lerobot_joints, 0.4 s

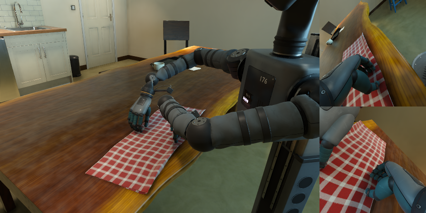R joints 60 81 -82 93 -62 44 121, 406 -325 776, 0 0 -100, 61 79 0, 35, tips 15 20 125, 21 71 126, 4 70 125, -12 71 122, -28 73 110. L joints 69 -13 -94 71 99 -58 -51, 263 -225 775, 0 -1 -100, 61 80 -1, 35, tips 15 -23 124, 21 -72 125, 4 -73 125, -12 -69 122, -28 -71 109. Torso joints 655. Camera 484 502 1277, -17 -89 -43, -99 17 3
{"right_j1.pos": 60.3, "right_j2.pos": 80.6, "right_j3.pos": -82.4, "right_j4.pos": 92.6, "right_j5.pos": -62.2, "right_j6.pos": 43.5, "right_j7.pos": 120.7, "right_grip.pos": 37, "right_thumb_x.pos": 15.0, "right_thumb_y.pos": 20.2, "right_thumb_z.pos": 124.5, "right_index_x.pos": 21.1, "right_index_y.pos": 70.5, "right_index_z.pos": 125.6, "right_middle_x.pos": 3.8, "right_middle_y.pos": 70.4, "right_middle_z.pos": 124.9, "right_ring_x.pos": -12.3, "right_ring_y.pos": 70.6, "right_ring_z.pos": 121.8, "right_little_x.pos": -27.9, "right_little_y.pos": 73.5, "right_little_z.pos": 109.6, "left_j1.pos": 69.3, "left_j2.pos": -13.4, "left_j3.pos": -94.4, "left_j4.pos": 70.7, "left_j5.pos": 99.0, "left_j6.pos": -57.5, "left_j7.pos": -51.1, "left_grip.pos": 36, "left_thumb_x.pos": 15.1, "left_thumb_y.pos": -22.8, "left_thumb_z.pos": 123.8, "left_index_x.pos": 21.0, "left_index_y.pos": -72.1, "left_index_z.pos": 125.1, "left_middle_x.pos": 4.0, "left_middle_y.pos": -72.8, "left_middle_z.pos": 124.8, "left_ring_x.pos": -12.3, "left_ring_y.pos": -69.1, "left_ring_z.pos": 121.7, "left_little_x.pos": -27.6, "left_little_y.pos": -71.3, "left_little_z.pos": 109.5, "t1.pos": 655.4}

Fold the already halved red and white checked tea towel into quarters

{"right_j1.pos": 60.1, "right_j2.pos": 80.2, "right_j3.pos": -82.6, "right_j4.pos": 92.0, "right_j5.pos": -62.1, "right_j6.pos": 43.5, "right_j7.pos": 120.3, "right_grip.pos": 11, "right_thumb_x.pos": 16.0, "right_thumb_y.pos": 39.3, "right_thumb_z.pos": 120.5, "right_index_x.pos": 20.2, "right_index_y.pos": 61.2, "right_index_z.pos": 123.1, "right_middle_x.pos": 3.9, "right_middle_y.pos": 66.1, "right_middle_z.pos": 123.7, "right_ring_x.pos": -12.3, "right_ring_y.pos": 64.7, "right_ring_z.pos": 121.8, "right_little_x.pos": -28.0, "right_little_y.pos": 67.0, "right_little_z.pos": 109.6, "left_j1.pos": 69.0, "left_j2.pos": -13.6, "left_j3.pos": -94.6, "left_j4.pos": 70.2, "left_j5.pos": 98.9, "left_j6.pos": -57.6, "left_j7.pos": -51.4, "left_grip.pos": 10, "left_thumb_x.pos": 16.2, "left_thumb_y.pos": -39.0, "left_thumb_z.pos": 120.3, "left_index_x.pos": 21.1, "left_index_y.pos": -61.4, "left_index_z.pos": 123.8, "left_middle_x.pos": 4.0, "left_middle_y.pos": -67.3, "left_middle_z.pos": 124.0, "left_ring_x.pos": -12.3, "left_ring_y.pos": -65.9, "left_ring_z.pos": 121.7, "left_little_x.pos": -27.6, "left_little_y.pos": -68.0, "left_little_z.pos": 109.4, "t1.pos": 654.5}
